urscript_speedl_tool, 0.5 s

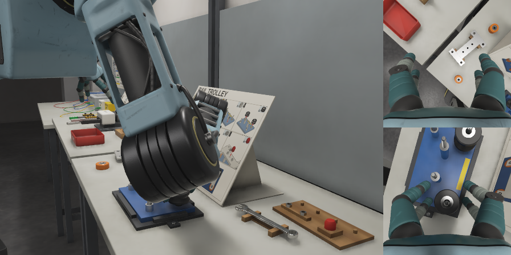R -41 293 765, -33 88 35, 73 0 68, 59, tips 19 -38 131, 19 37 131, -19 38 131, -19 -38 131. L -323 123 1201, 17 88 44, 93 0 -38, 112, tips 19 66 131, 19 -66 131, -19 -66 131, -19 66 131. Base. Camera 353, 0 19 98, 100 0 0

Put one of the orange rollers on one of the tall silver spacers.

speedl(in_tool([0.019, 0.003, -0.057, -0.03, 0.00, 0.05]), a=5) # right
rq_move(120) # right
set_thumb([0.000, 0.000, 0.000]) # right
set_index([0.000, 0.000, 0.000]) # right
set_middle([0.000, 0.000, 0.000]) # right
set_ring([0.000, 0.000, 0.000]) # right
speedl(in_tool([0.000, 0.000, 0.000, 0.00, 0.00, 0.00]), a=5) # left
rq_move(0) # left
set_thumb([0.000, 0.000, 0.000]) # left
set_index([0.000, 0.000, 0.000]) # left
set_middle([0.000, 0.000, 0.000]) # left
set_ring([0.000, 0.000, 0.000]) # left
set_base([0.000, 0.000, 0.000])
